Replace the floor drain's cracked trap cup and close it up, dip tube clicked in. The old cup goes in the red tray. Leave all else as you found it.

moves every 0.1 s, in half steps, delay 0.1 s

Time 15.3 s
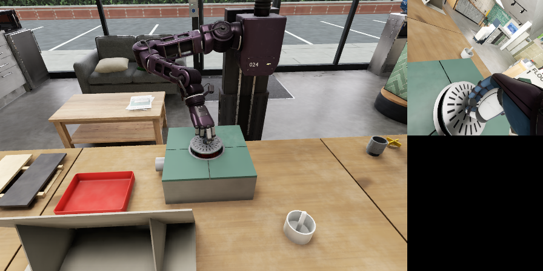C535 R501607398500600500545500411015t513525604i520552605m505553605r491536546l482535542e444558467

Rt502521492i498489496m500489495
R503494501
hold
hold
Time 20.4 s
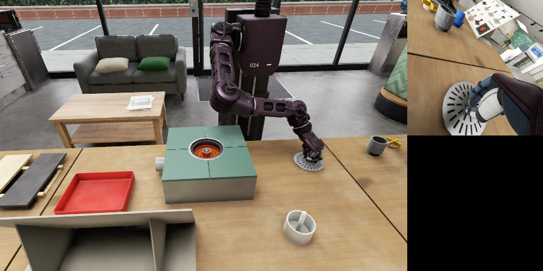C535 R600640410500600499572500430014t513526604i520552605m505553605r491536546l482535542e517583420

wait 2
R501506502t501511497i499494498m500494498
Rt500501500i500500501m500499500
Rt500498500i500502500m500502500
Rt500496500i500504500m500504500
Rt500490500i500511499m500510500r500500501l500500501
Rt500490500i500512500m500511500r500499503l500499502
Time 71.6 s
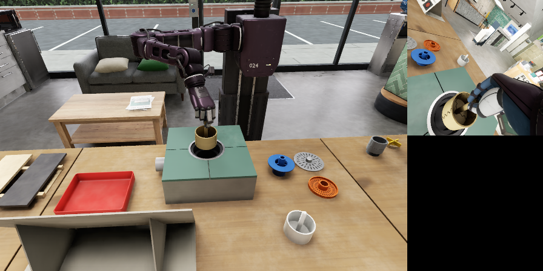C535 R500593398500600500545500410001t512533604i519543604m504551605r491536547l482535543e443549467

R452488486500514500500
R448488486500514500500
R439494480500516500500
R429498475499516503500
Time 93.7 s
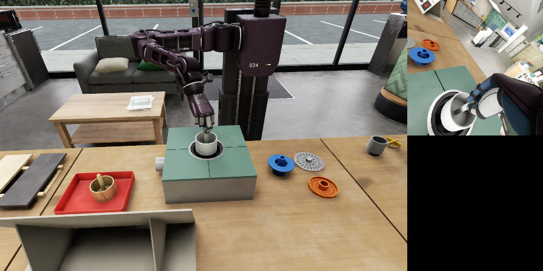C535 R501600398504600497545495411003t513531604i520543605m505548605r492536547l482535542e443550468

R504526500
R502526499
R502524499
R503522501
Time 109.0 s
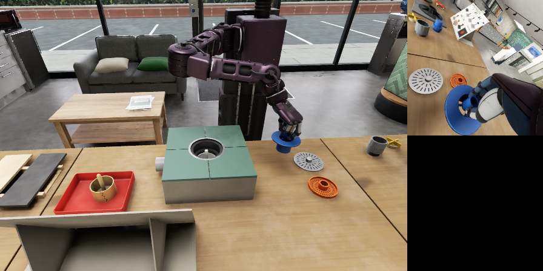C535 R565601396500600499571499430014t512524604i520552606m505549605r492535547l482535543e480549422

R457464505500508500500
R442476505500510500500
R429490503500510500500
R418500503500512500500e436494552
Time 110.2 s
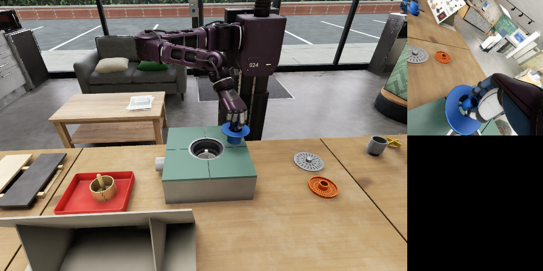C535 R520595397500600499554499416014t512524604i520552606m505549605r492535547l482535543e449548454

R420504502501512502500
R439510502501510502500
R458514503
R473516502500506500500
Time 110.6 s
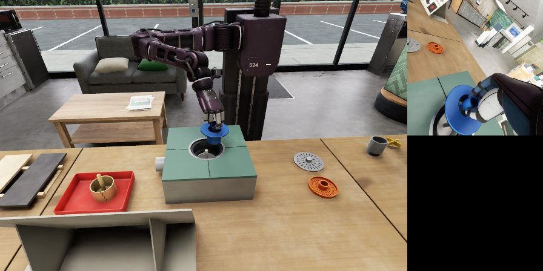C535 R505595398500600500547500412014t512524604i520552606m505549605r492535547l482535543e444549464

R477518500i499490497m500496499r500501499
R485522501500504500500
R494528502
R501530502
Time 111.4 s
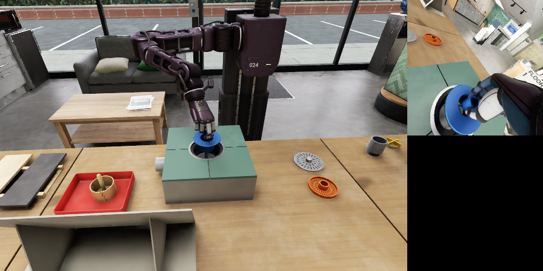C535 R501605398500600500545500411014t512524604i521552606m505550605r492536547l482536543e444551466

R503530501
R503520501
R503508501
hold
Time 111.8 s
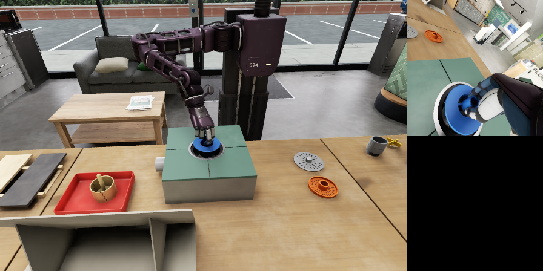C535 R500610398500600500545500411014t513524604i520552606m505549605r492536547l482536543e444552465

hold
R503504501
R502508499
R504510499
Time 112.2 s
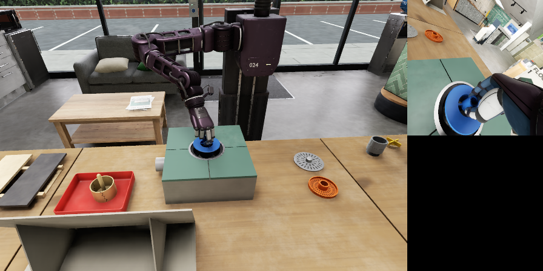C535 R500610398500600500545500411014t513524604i520552606m505549605r492536547l482536543e444552465

R504508499
R502508499
R502510499
R503510501
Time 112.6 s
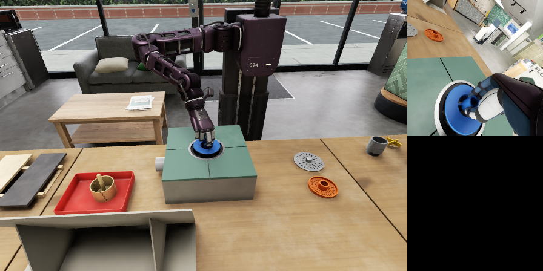C535 R500612398500600500545500411014t513524604i520552606m505549605r492536547l482536543e444552465

R503508501
R503508501
R502508499
R502510499t501514496m500497499
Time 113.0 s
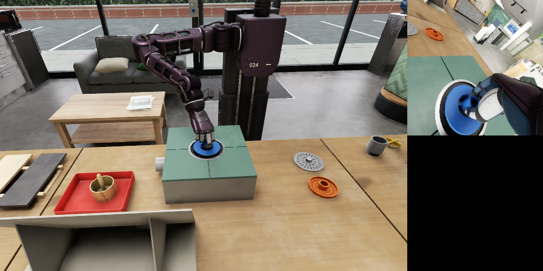C535 R501613397500600500545500411014t513524604i520552606m505549605r492536547l482536543e444553464

R503510501
R503508501
R503508501
R503508501
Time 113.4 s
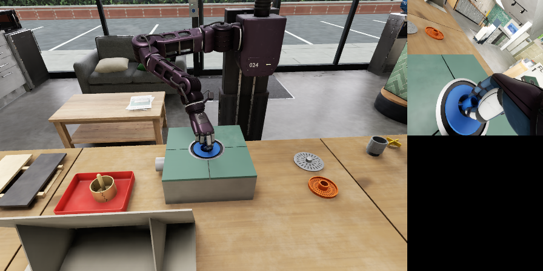C535 R500615397500600500545500411014t512524604i520552606m505549605r492536547l482536543e445553464

R503508501
R503506501
hold
hold
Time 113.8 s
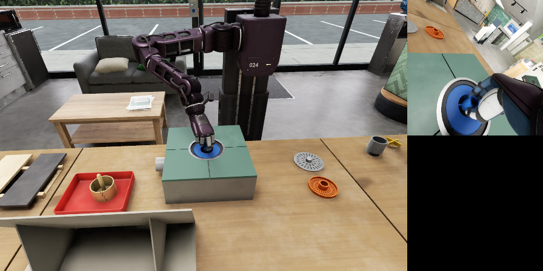C535 R501616397500600500545500411014t512524604i520552606m505550605r492536547l482536543e445553464

R503504501
R503506501
R503508501
R503510501
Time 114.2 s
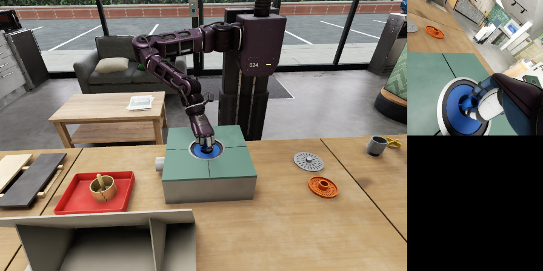C535 R501617397500600500545500411014t512524604i520552606m505550605r492536547l482536543e445553463

R503510501
R503508501
R503508501
R503508501
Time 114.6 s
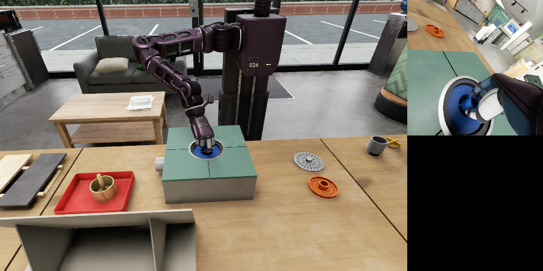C535 R501618397500600500545500411014t512524604i520552606m505550605r492536547l482536543e445554463

R503508501
R503508501
R503510501
R503510501
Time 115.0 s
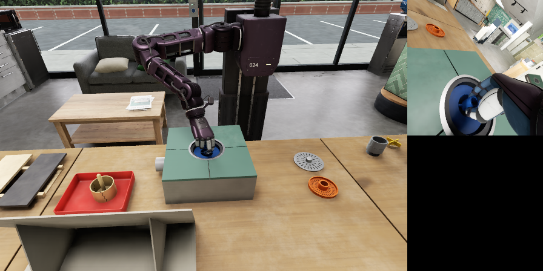C535 R501619397500600500545500411014t512524604i520552606m505550605r492536547l482536543e445554463

hold
hold
hold
R503502501t504520493i498486494m500493496
R503504501t504523491i498484493m500492495
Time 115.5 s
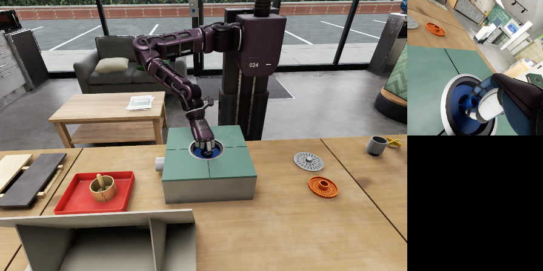C535 R501620397500600500545500411014t512524604i520551606m505549605r492536547l482536543e445555463

R503506503t504525491i497483494m499490496
R503506503
Ri496483493
R503504501
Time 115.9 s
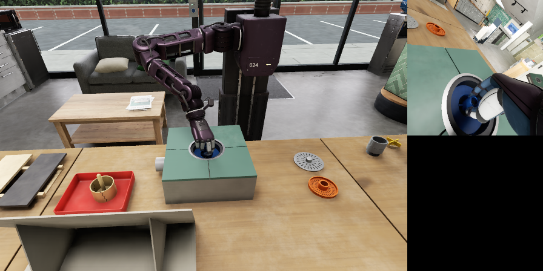C535 R501621397500600500545500411013t511525604i519552606m504549605r492536547l482536543e445555462

R501506502
Re498492501
hold
Rt505526490i499481493m501490495
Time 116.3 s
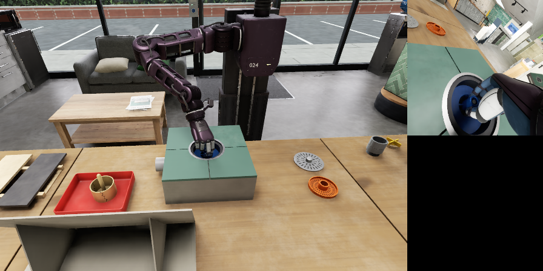C535 R501622397500600500545499411013t512525604i518552606m504548605r492536547l482536543e445554462

Rt504524491i499482493m501492496
Rt504526490i497481492m500490495
R503502503t505529487i494481491m499489494
Rt506533484i494478489m499486492
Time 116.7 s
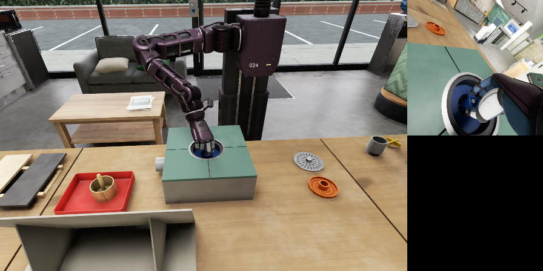C535 R500622397500600500545499411012t512525604i521551606m505548605r492536547l482536543e445554462

hold
R503504503t507533484
Rt508532484
R503506503
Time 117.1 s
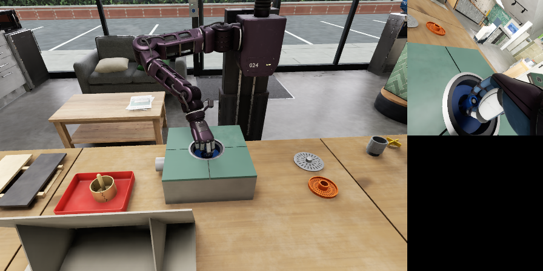C535 R501622397500600499545499411011t510526604i521551606m504548605r492536547l482536543e445554462

hold
hold
R503506501
hold
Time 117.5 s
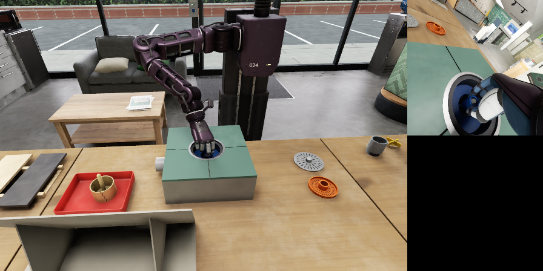C535 R501622397500600499545499411011t511526604i521551606m504548605r492536547l482536543e445554462

hold
Rt509533484i495477489
hold
hold
hold
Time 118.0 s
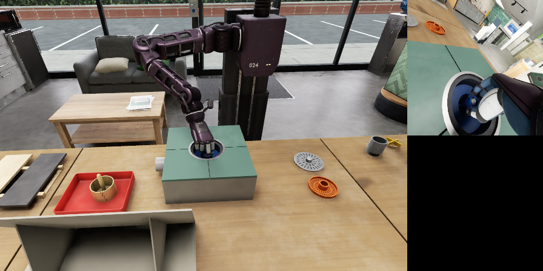C535 R500623397500600499545499411012t511525604i520551606m504548605r492536547l482536543e445554462

hold
R503504503
R505506502
hold
R503506503
R503508503
Rt510533483m500487493
R503508501
R503510501
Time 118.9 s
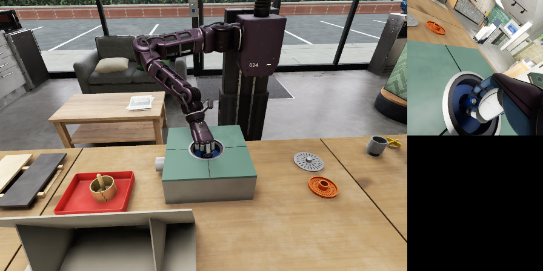C535 R500623397500600499545499411011t511525604i520551606m503547604r492536547l482536543e446554462

Ri495475488m502491495
hold
hold
hold
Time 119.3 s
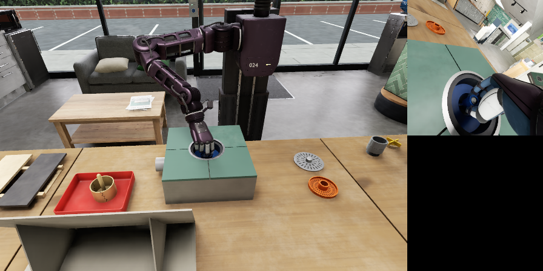C535 R500623397500600499545499411010t513526604i521552606m504545603r492536547l482536543e446555462

Rt509532484i494474486m501492496
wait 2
R507512502
hold
R505514502m501493497
R506516504
hold
Rt504533484i495480492m500490494
hold
R508514505
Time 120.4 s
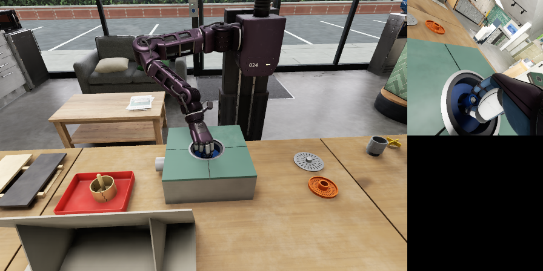C535 R500623397500600498545499411010t513525604i520552606m505545603r492536547l482536543e446555461

Rt508532484i499478491m498489495
Rt509517492i500482492m498493497
Rt504503500i500495499m500498499
Rt500494502i498502500m503500499
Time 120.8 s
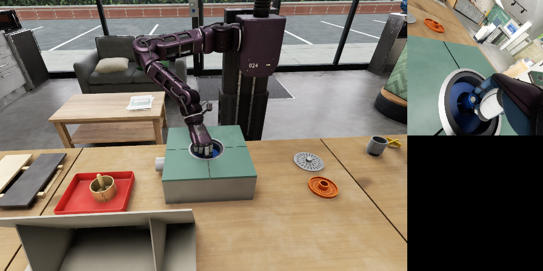C535 R499624395500600499544499410000t508537600i520549606m503542602r492536547l482536543e446555461

Rt499492501i496505500m503502499
Rt501491501i498506500m501503499
Rt506483502i500513499m501514501r500499504l500498502
Rt509482502i502514499m501518502r500499503l500499502
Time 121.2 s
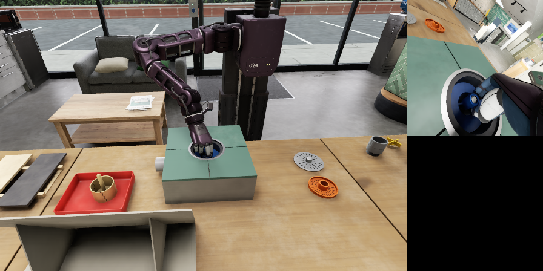C535 R500624397500600499545499410009t505528602i517553605m506546602r492536547l482535543e446555461

Rt509483502i502514499m500520503r500498506l500499504
Rt507484502i502512500m499512502r500500503l500499502
Rt505484502i503511501m499510503r500501503l501498503
Rt503484502m499509503r500500502l501499503
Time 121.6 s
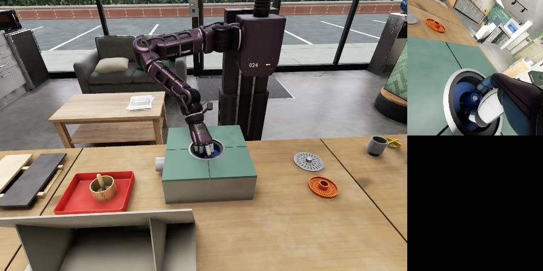C535 R500624397500600499544499410027t514521603i517561603m505560603r492535552l482534547e446555461

Rt500496502i503506502m500504502r500499503
Rt500505500i501498500m500499500r500499501
Rt500513498i500491500m500496499r500500498l500501499
Rt501519495i500488499m500492498l500500498
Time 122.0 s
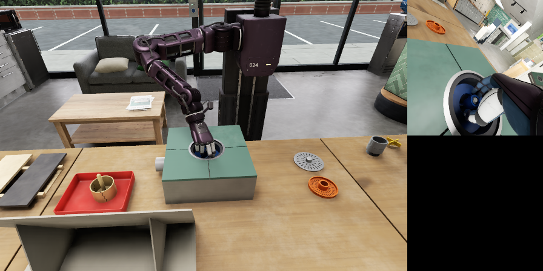C535 R500624397500600499545499411032t513520604i519567605m505562605r492534555l482533549e446555461

Rt501515496i500489499
R503508501t500510498i500491499m500498500r500500498l501500498
R503504501t500505499i500496500m500502501r500500498
R504498499t500501500i500499501m500504502r500500498l501500498
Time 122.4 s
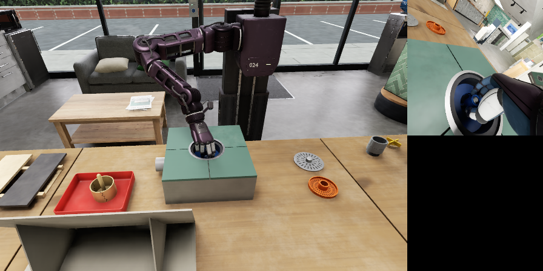C535 R500624398501600499545499411020t513525603i520562605m505554603r492534552l482533547e446555462

R504494500t500499500m500504501r500500498l500500498
R504494500t500498500i500501500m500504501l500500499
Rt500494501i500503500m500505501r500500502l500500501
Rt500490501i500506500m500507501r500499503l500500504
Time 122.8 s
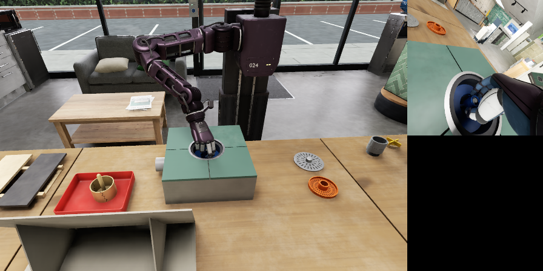C535 R501623398500600499545499411024t513523604i520561605m505559605r492534550l482533545e445555462

Rt500489501i500506500m500507500r500500505
Rt500492500l500500503
Rr500500502
Rr500500501l500500501
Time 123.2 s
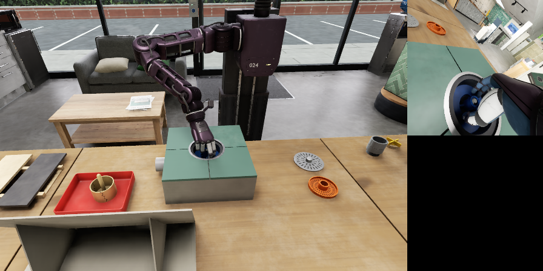C535 R501623398500600500545500411041t513513605i520567605m505566605r492534554l482533549e445554462

Rm501502500
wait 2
R503504501
R503506501
R503506501
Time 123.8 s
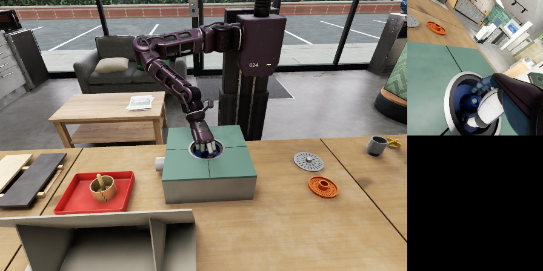C535 R501623398500600499545499411044t513511604i520568605m506567605r492534555l482533550e445554462

R504506500
R504508500
Rm499502501
R502508499
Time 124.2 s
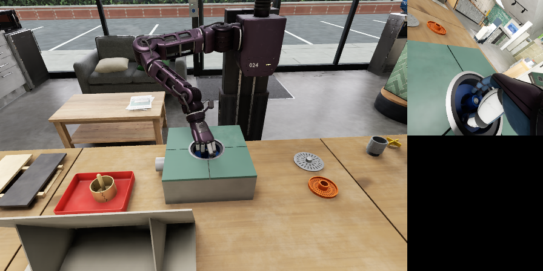C535 R501623398500600499545499411044t513511604i520568605m506567605r492534555l482533550e446555462

R502508499
R502510499
R502512499
hold
R499514498
hold
Rm500503500
